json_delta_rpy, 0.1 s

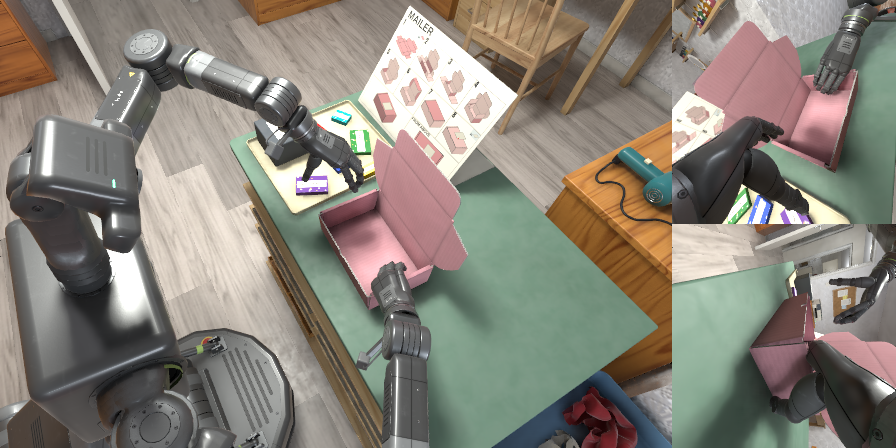R 551 -122 25, 60 16 -78, -7 99 14, 36, tips 15 21 124, 20 72 126, 3 71 125, -13 73 122, -28 74 110. L 522 134 148, 0 0 -100, -74 67 0, 96, tips 15 12 123, 21 -104 125, 4 -107 125, -13 -107 121, -28 -103 103. Base. Camera 241 -388 876, 27 48 -84, 87 -49 0

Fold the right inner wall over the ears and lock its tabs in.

{"right": {"position": {"x": -3.3, "y": -0.8, "z": 9.1}}, "left": {"grip": 0.99}}
